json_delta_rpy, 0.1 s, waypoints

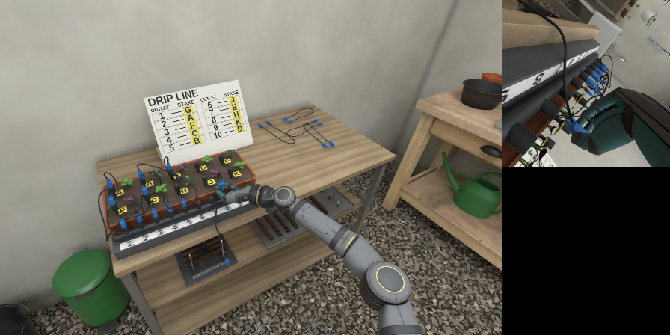R 763 97 953, 98 14 -15, -14 99 0, 8, tips 13 29 104, 18 49 105, 3 50 105. Base. Camera 147 273 1544, 71 -32 -63, -40 -91 0

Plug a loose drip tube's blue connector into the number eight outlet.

{"arm": {"position": {"x": 1.2, "y": -1.8, "z": -4.6}, "rotation": {"roll": 0.1, "pitch": 0.1, "yaw": -0.2}, "grip": 0.00, "thumb": {"thumb_x": 1.6, "thumb_y": 14.1, "thumb_z": -5.1}, "index": {"index_x": -0.9, "index_y": -9.6, "index_z": -3.9}, "middle": {"middle_x": 0.2, "middle_y": -4.1, "middle_z": -1.6}}, "base": {"forward": -0.6, "left": 0.3, "turn_left": 0.0}}
